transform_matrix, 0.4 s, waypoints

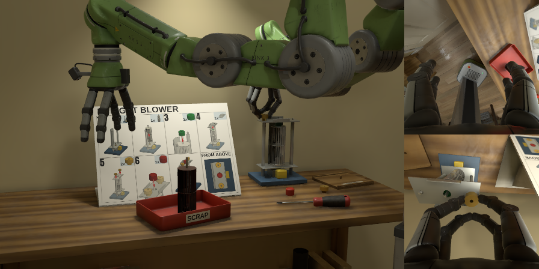R 608 -392 1078, 13 -7 -99, 45 89 0, 19, tips 18 -17 146, 18 18 146, -18 5 141, -18 -4 142. L 516 279 1113, 0 0 -100, 45 -89 0, 126, tips 18 74 147, 18 -74 147, -18 -74 147, -18 74 147. Base. Camera -372 916 1298, 68 -71 -18, -72 -69 0
right matrix: -0.884 0.448 0.132 0.608 0.443 0.894 -0.066 -0.392 -0.148 0.000 -0.989 1.078; gripper: 0.019; thumb: 0.018 -0.017 0.146; index: 0.018 0.018 0.146; middle: -0.018 0.005 0.141; ring: -0.018 -0.004 0.142
left matrix: 0.895 0.446 -0.002 0.516 0.446 -0.895 -0.002 0.279 -0.002 0.001 -1.000 1.113; gripper: 0.126; thumb: 0.018 0.074 0.147; index: 0.018 -0.074 0.147; middle: -0.018 -0.074 0.147; ring: -0.018 0.074 0.147
base: 0.000 0.000 0.000

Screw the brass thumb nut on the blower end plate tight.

right matrix: -0.199 0.979 0.030 0.598 0.969 0.201 -0.146 -0.401 -0.149 0.000 -0.989 1.079; gripper: 0.005; thumb: 0.018 0.009 0.134; index: 0.018 -0.020 0.125; middle: -0.018 -0.017 0.128; ring: -0.018 0.018 0.128
left matrix: 0.895 0.446 -0.002 0.516 0.446 -0.895 -0.002 0.279 -0.003 0.001 -1.000 1.113
